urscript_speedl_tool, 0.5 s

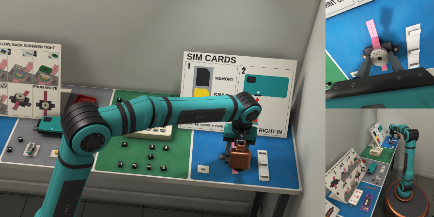R 294 1276 1112, 0 100 0, 99 0 -15, 49. Camera 1312, 1 69 72, 100 -2 0

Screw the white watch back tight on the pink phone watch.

speedl(in_tool([0.000, 0.000, -0.002, 0.00, 0.00, 0.00]), a=5)
rq_move(102)
